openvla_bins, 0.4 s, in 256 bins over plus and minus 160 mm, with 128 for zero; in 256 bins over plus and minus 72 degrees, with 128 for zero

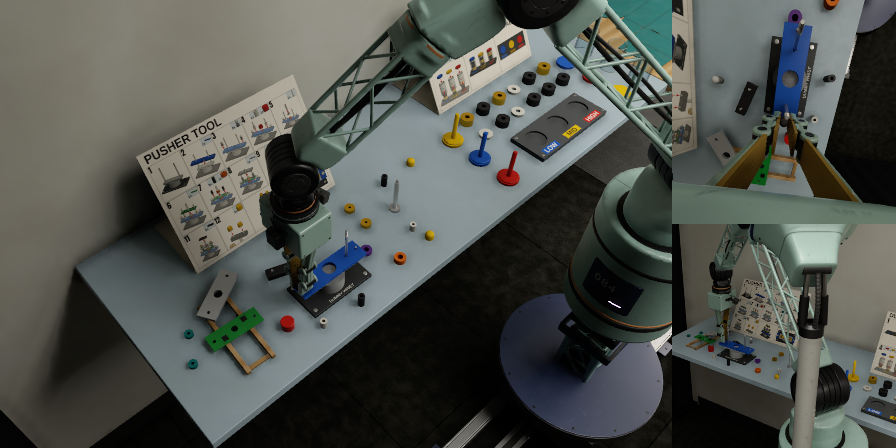R -74 119 1347, 0 64 77, 67 57 -48, 14. Base. Camera 1197, 0 -64 -77

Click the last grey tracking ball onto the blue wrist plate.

128 128 128 128 128 128 43 128 128 128
